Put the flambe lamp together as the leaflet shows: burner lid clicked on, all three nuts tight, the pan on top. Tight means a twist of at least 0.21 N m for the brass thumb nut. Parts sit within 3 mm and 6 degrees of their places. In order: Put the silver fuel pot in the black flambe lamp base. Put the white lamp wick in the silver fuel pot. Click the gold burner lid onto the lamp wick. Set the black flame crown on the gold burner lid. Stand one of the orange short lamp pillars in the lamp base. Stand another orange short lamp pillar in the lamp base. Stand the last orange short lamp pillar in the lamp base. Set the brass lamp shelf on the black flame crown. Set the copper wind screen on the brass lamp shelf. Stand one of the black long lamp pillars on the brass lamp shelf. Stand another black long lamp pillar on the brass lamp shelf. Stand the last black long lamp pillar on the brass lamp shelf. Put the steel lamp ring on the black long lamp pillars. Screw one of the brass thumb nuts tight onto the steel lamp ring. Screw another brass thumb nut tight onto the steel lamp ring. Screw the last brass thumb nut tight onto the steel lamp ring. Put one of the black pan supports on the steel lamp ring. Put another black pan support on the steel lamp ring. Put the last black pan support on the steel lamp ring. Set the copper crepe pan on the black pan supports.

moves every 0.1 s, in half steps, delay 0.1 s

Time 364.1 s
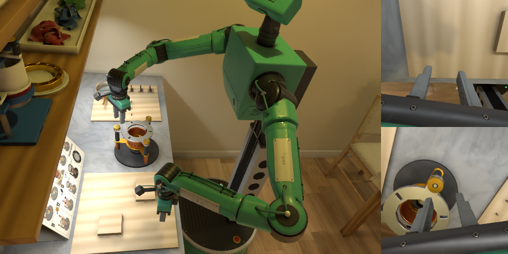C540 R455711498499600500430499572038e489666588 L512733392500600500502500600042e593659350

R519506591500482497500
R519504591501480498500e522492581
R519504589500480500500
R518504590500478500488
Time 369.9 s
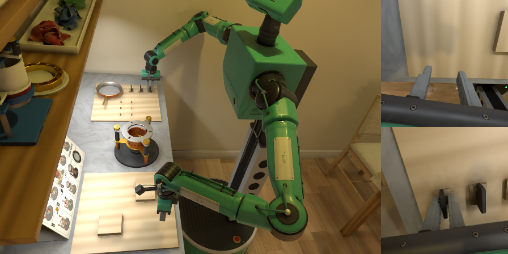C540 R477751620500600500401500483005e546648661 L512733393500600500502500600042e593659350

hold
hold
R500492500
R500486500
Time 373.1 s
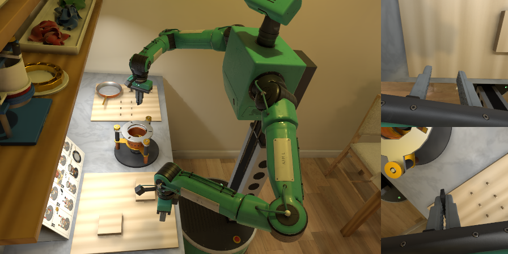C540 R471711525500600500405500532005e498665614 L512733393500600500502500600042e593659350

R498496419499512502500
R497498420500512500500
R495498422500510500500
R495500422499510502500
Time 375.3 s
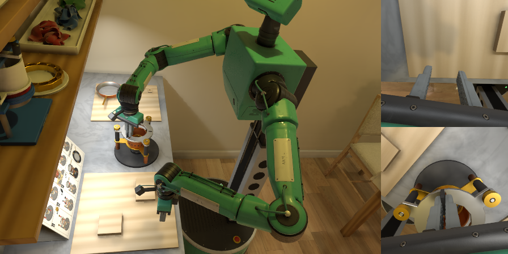C540 R468716476499600500411499545005e488668567 L512733392500600500502500600042e593659350

hold
R503502502
R504502501500502500500
R503502502
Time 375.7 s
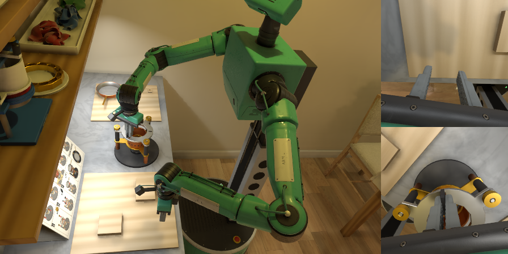C540 R468717476500600501411500545005e488669567 L512733392500600500502500600042e593659350

R502504504
R500506503
R502506501
R502504501
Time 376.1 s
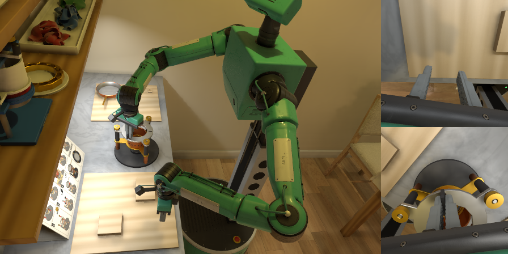C540 R468719476500600501411500546005e488669567 L512733392500600500502500600042e593659350

R503504502
R503504502
hold
R503500502
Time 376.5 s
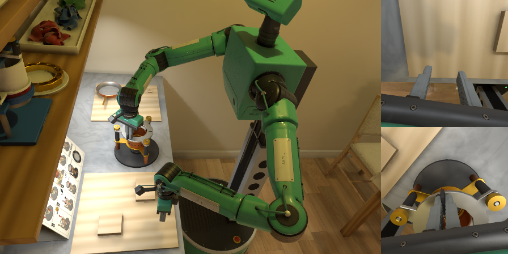C540 R468720476500600501411500546005e489670567 L512733392500600500502500600042e593659350

hold
R503500502
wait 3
R502502501
hold
R502502501498500499521
hold
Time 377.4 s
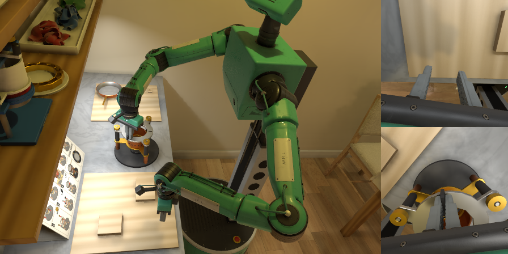C540 R468720476500600500411500545007e489670567 L513733393500600500502500600042e593659350

hold
hold
hold
hold
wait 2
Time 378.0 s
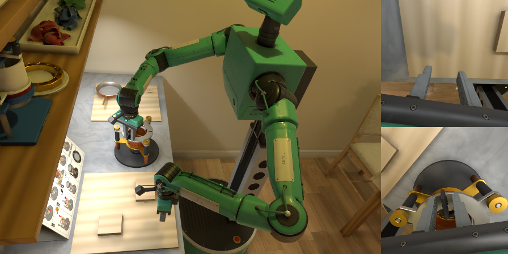C540 R468721476500600500411500545026e489670567 L513733392500600500502500600042e593659350

R501498506
hold
hold
hold
R502492504
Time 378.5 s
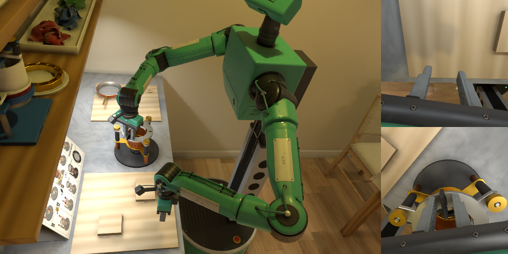C540 R468721476500600500411500545026e489670567 L512733393500600500502500600042e593659350

R502484504
R501470506
R500458513
R497454530
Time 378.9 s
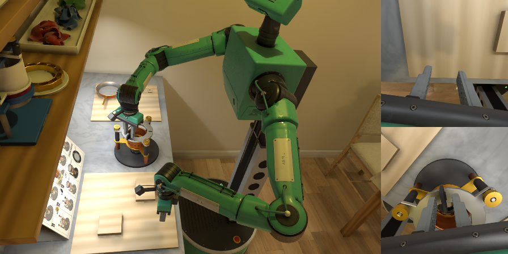C540 R468715477500600500411500546026e488668568 L512733392500600500502500600042e593659350

R496460552
R495478574500496500500
R497496588500492500500
R498502593500490500500
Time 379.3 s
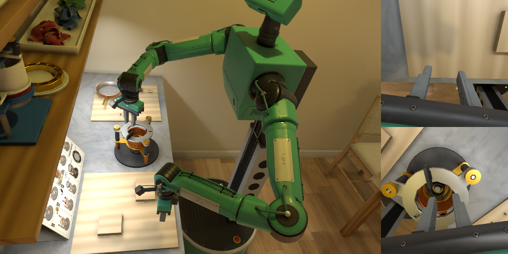C540 R467710492500600500410500543026e488666582 L512733393500600500502500600042e593659350

R500502594501490498500e513492584
R498504593501488498500
R497506592500486500500
R497506592500486500500
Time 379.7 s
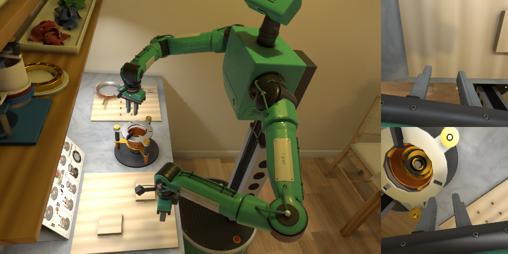C540 R466711512500600500406500534026e492665601 L512733392500600500502500600042e593659350

R497506595500486500500
R497506595500484500500
R495506594500484500500
R497510592501484498500
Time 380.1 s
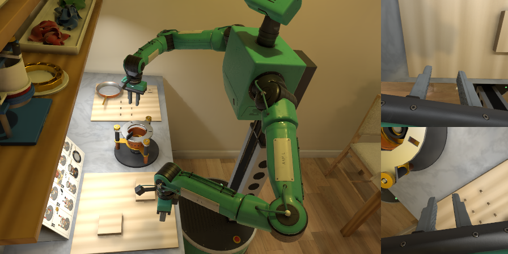C540 R465713535500600500402500522026e500663619 L512733393500600500502500600042e593659350

R499512592501484498500e538482566
R499512592500484500500
R498512593502484501500
R497514595502484501500
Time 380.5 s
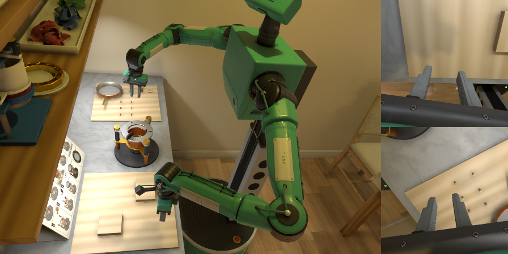C540 R464716552500600500401500511026e509659634 L512733393500600500502500600042e593659350

R497514595500484500500
R498514593500484500500
R499514592500486500500
R499516592500486500500
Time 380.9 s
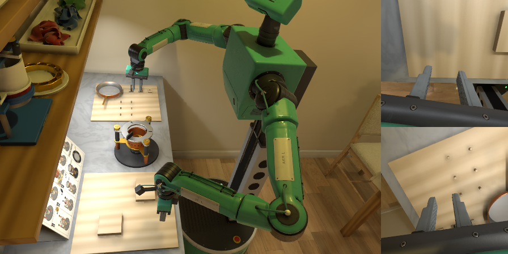C540 R463719573500600500400500499026e521655646 L512733393500600500502500600042e593659350

R498514593500486500500
R498514593500488500500
R499514592500488500500
R501514590502488501500
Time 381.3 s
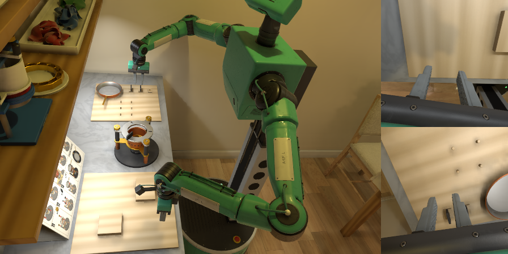C540 R463723595500600500401500487026e531651654 L512733393500600500502500600042e593659350

R501514590502490501500e535476526
R501516590500494500500
R500522587
R502540564
